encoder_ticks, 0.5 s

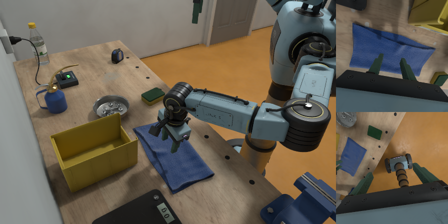R joints 126 1 -97 68 -54 98 -113, 418 48 1253, 0 0 -100, 0 -100 0, 110. L joints 87 79 -94 97 92 -76 63, 420 465 970, 10 -9 -99, 71 -69 14, 47. Torso joints 320. Camera 330 1015 1582, 14 -75 -65, -97 -22 5
3480,2055,943,2819,1429,3160,766,110,3042,2948,975,3156,3095,1182,2768,47,320

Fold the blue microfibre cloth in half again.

3480,2055,943,2819,1430,3160,766,110,3070,2664,935,2998,3074,1077,2892,47,319
